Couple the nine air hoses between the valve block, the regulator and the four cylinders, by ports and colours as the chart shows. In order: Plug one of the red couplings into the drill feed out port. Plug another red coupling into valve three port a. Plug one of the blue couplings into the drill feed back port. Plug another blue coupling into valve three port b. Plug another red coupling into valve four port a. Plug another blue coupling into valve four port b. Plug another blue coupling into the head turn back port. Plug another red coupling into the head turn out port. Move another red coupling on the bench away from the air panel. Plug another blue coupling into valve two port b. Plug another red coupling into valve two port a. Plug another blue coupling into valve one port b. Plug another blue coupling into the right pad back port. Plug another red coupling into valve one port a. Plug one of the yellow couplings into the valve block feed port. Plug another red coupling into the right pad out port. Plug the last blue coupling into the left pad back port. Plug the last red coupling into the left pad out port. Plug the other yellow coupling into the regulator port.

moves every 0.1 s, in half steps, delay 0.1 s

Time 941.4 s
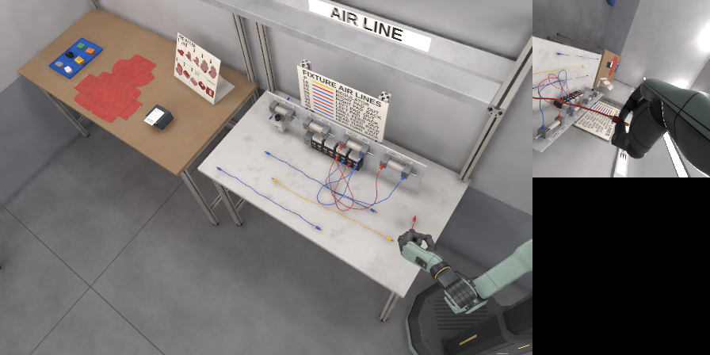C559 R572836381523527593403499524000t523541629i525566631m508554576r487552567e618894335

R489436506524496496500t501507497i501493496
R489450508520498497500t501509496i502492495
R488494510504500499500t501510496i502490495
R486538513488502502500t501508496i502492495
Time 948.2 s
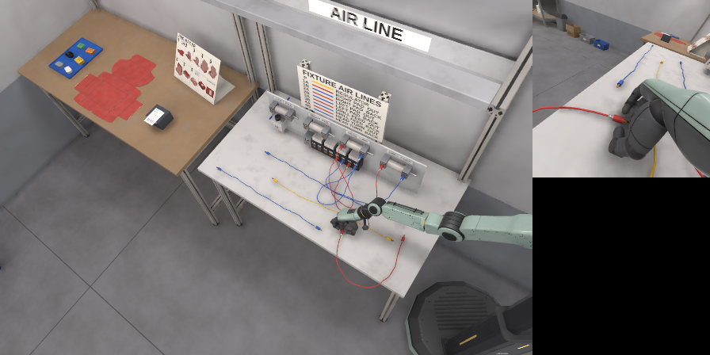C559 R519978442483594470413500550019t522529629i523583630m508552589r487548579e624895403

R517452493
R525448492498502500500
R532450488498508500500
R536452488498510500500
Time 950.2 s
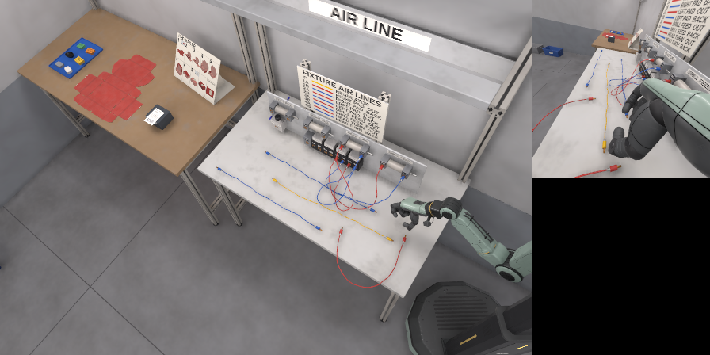C559 R584929430464591480447497585020t522529629i523584630m508552590r487548580e680921367

R580472519498514498500
R579474525498514498500
R578478529498514500500
R579480533500516500500
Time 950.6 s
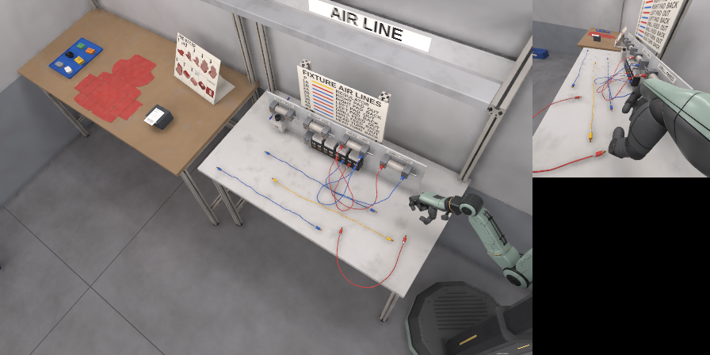C559 R601923434461590483457498590020t522529629i523584630m508552590r487548580e684921362

R576482540500516500500
R569488549498516500500
R563496560498518500500
R553504570498518500500
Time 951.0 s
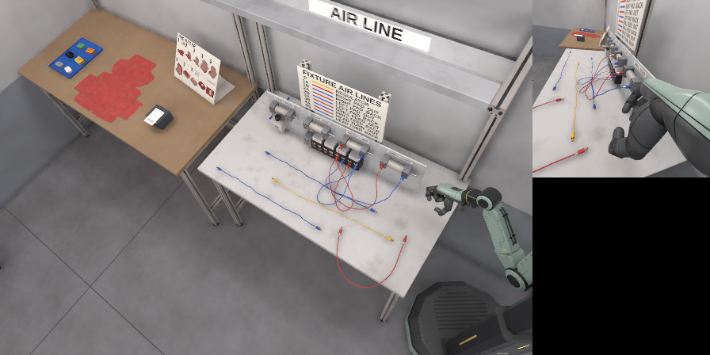C559 R617919444458590487468498595020t522529629i523584630m508552590r487548580e683921362

R545510575498518500500
R542514576500516500500
R538518579500516500500
R534522579500516500500
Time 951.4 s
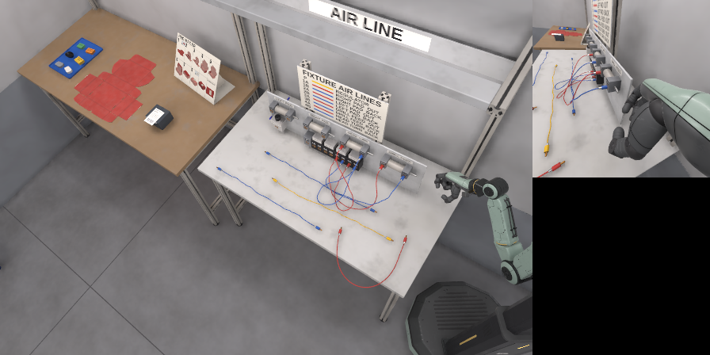C559 R628921460455589492481500598020t522529629i523584630m508552590r487548580e680921369

R530524582500516502500
R526528583500516502500
R524532581500518500500
R520534580500520500500
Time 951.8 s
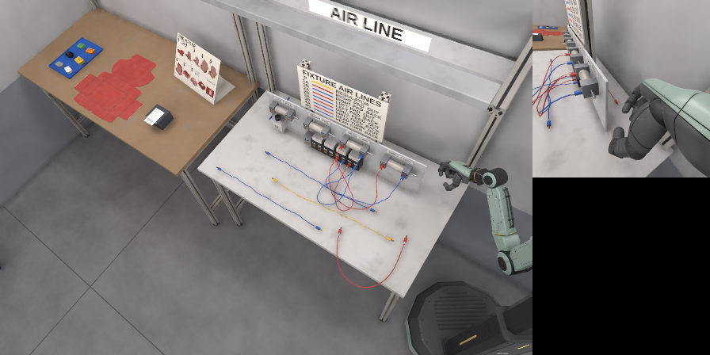C559 R634927478453588496492501600020t522529629i523584630m508552590r487548580e679921378

R514536579502516500500
R507544578502508500500
R501552575
R494556570
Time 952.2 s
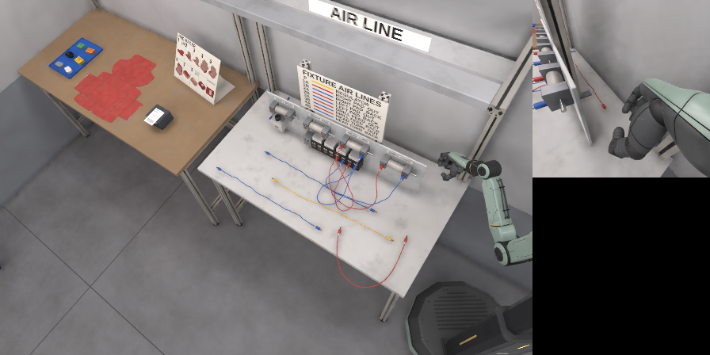C559 R637936495453588499501501600020t522529629i523584630m508552590r487548580e678919388

R489558567
R482560562
R471562556
R460562550
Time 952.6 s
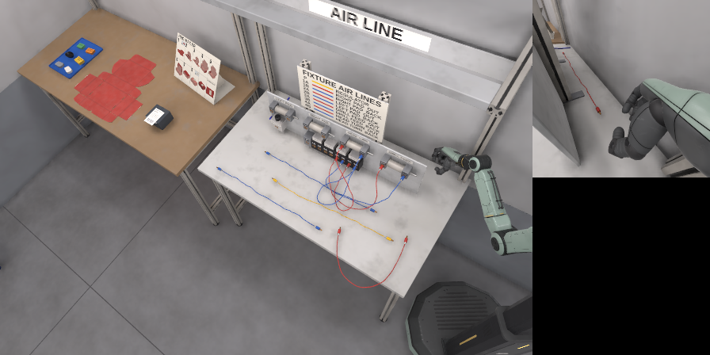C559 R634949509453588499501501600020t522529629i523584630m508552590r487548580e677916397

R453560545
R448558539
R444556538
R440552541
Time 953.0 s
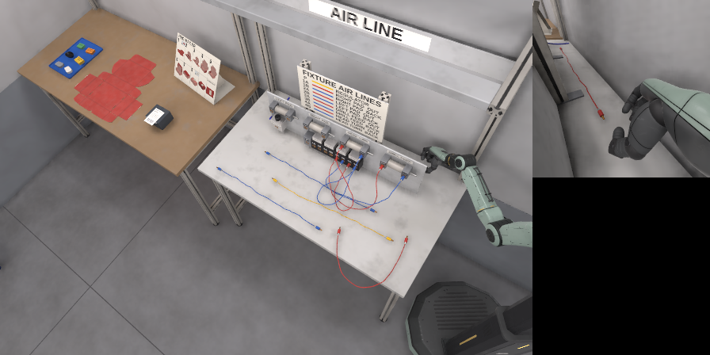C559 R623962518453588499500501600020t522529629i523584630m508552590r487548580e672912406

R442546540
R447542533
R456534526
R467524518
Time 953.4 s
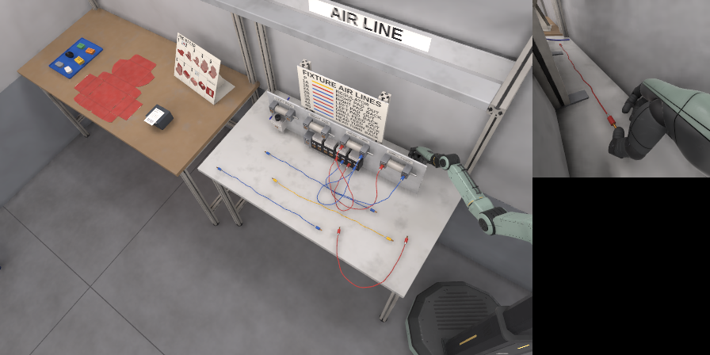C559 R611972527453588499501501600020t522529629i523584630m508552590r487548580e666906417

R480514512
R490506504
hold
hold
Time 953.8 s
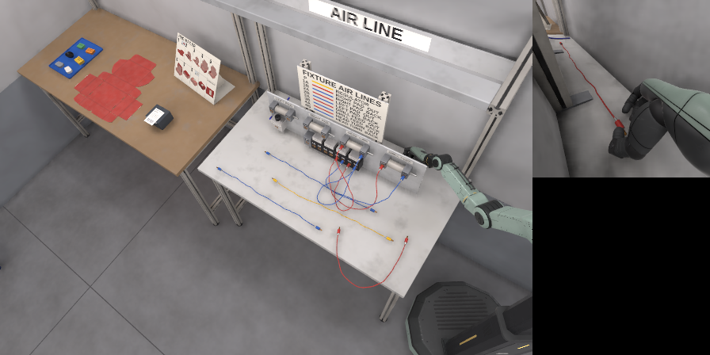C559 R607974529453588500501501600020t522529629i523584630m508552590r487548580e664904419

hold
hold
hold
hold
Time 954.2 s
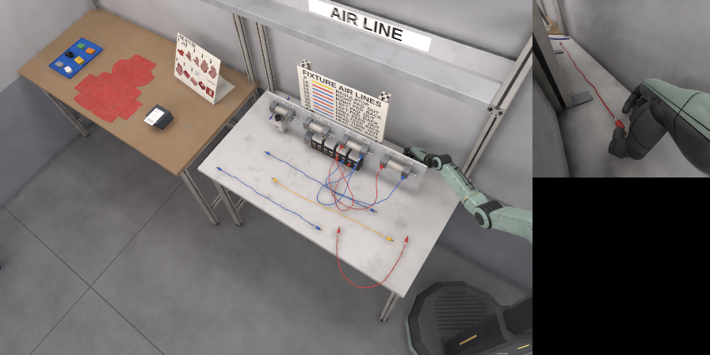C559 R607974529453588500501500600020t522529629i523584630m508552590r487548580e664904419

hold
R500502502
R498504502500502500500
R496504503
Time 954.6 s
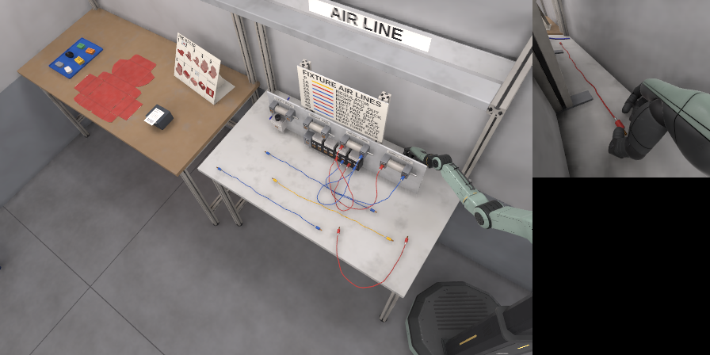C559 R607975529453588500501500600020t522529629i523584630m508552590r487548580e664904420

R496506503500502498500
R496508503
R498510500
R500512498
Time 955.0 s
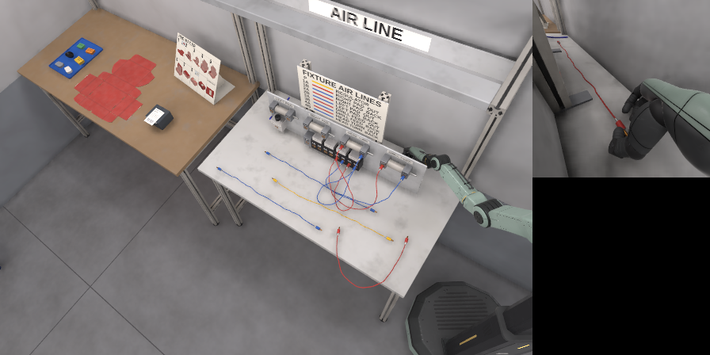C559 R607976530454589501503501600020t522529629i523584630m508552590r487548580e663903421

R500510500
R498508500
R498508500500502498500
R500506500
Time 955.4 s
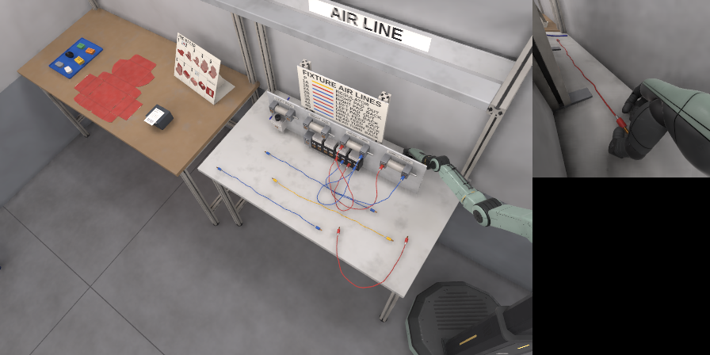C559 R606979529454589501503501600020t522529629i523584630m508552590r487548580e662902422

R500504500
hold
hold
hold
R500502500
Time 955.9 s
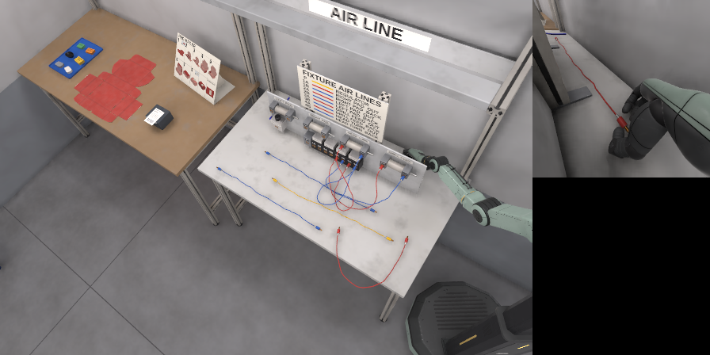C559 R606979530454589501503501600020t522529629i523584630m508552590r487548580e662902422

R500506500
R500506500
R502504500
R502504500
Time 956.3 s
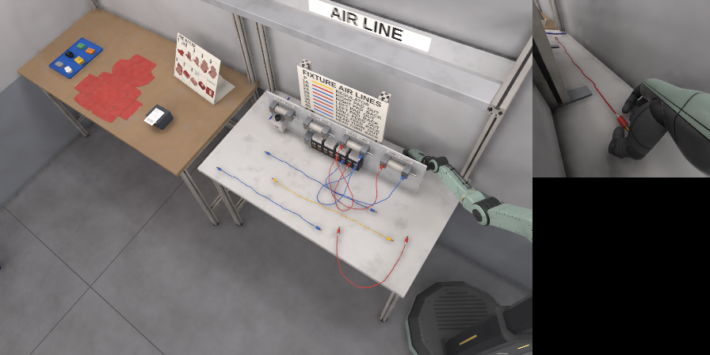C559 R606980530454589501503501600020t522529629i523584630m508552590r487548580e662902422

hold
R500504500
hold
Rt499499500i499500501
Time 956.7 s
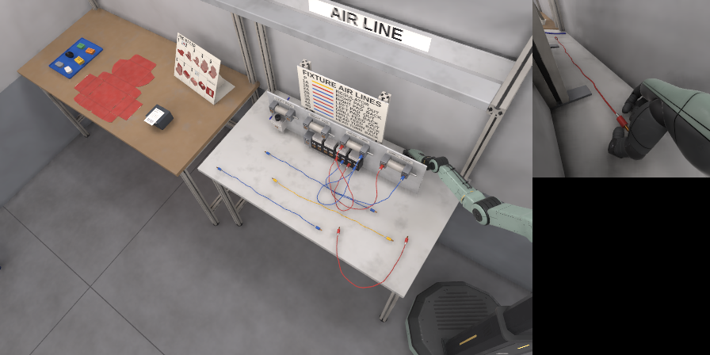C559 R607980530454589501504500600021t522528628i523583630m508552590r487548580e662902423

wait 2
R500504498
Ri499501501
hold
Ri499502501
Rt500503500i500497500
Rt500505500i501495500
hold
Ri501495500
Rt499502500i500495500
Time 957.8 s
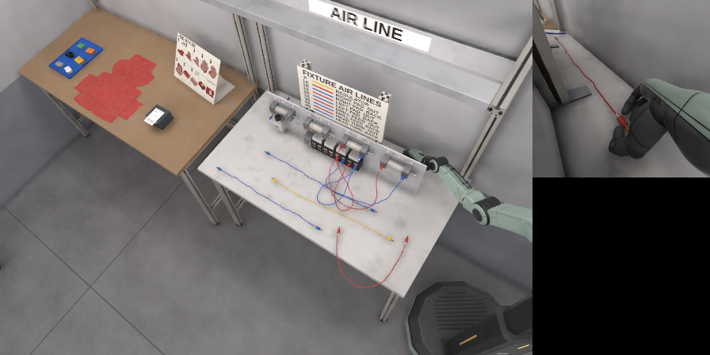C559 R607980530454589501503501600014t523532628i524579630m508552590r487548580e662902423

Rt499502500
Rt499503500i500495500
Rt500504500i501496500
Rt500504500i501495500
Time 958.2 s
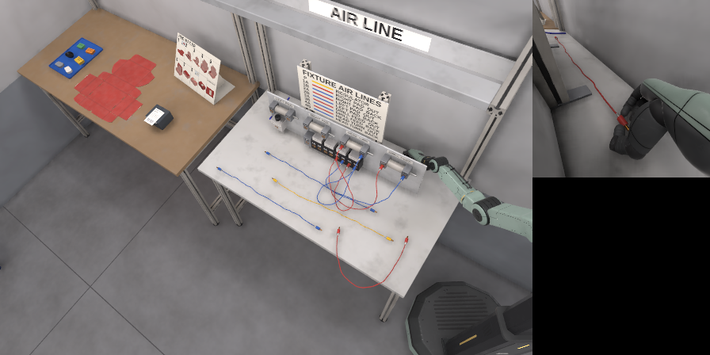C559 R607981530454589501503501600009t523535628i524573630m508552590r487548580e662902423

Rt500504500i501495500
Rt500499500i499500500
Rt500501500i500500499m500500499r500500499
Rt500502499i500499498m500499496r500500496
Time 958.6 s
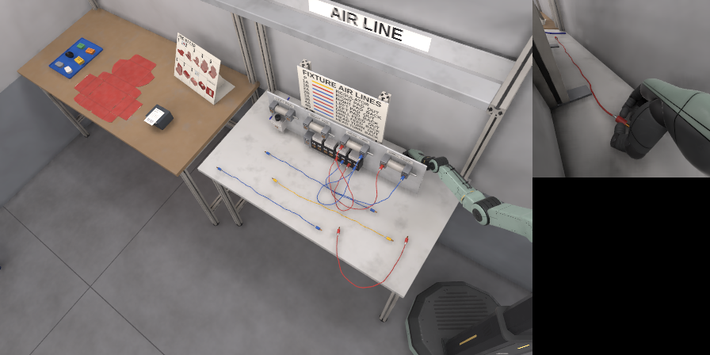C559 R607981530454589501503501600005t523537628i524569630m508552590r487548580e662902423

Rt500503499i501497499
Rm500500496r500500496
R500502500i500497500m500500496r500500497
Rt500501501i500498500m500500496r500500497
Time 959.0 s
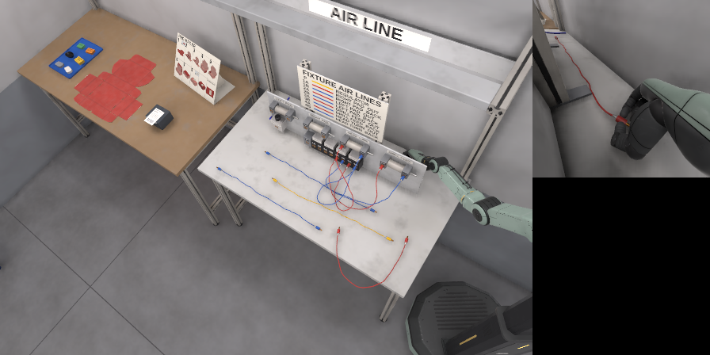C559 R607981530454589501503501600002t523539627i525568629m508552585r487549575e662902423

Rt499502501m500500497r500501497
Rt499503500i500497499m500501497
Rr500501498
Rt500503499m500501498r500501498
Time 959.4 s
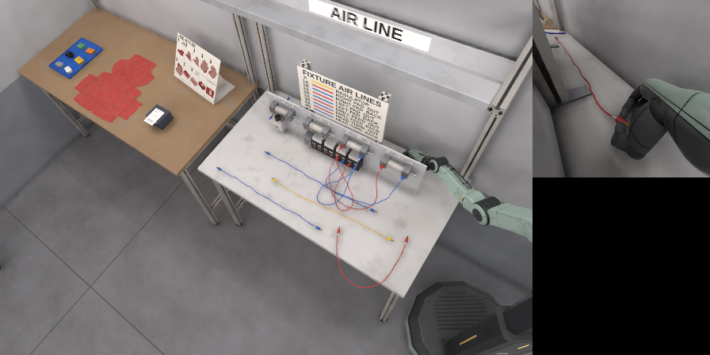C559 R607981530454589501503501600002t523539628i525568630m508552580r487550572e662902423

Ri501496499m500501498
R500502500t500506498i501494497m500501499
R500496498t501510496i502490495
R502490498t501511496m500500499r500501499
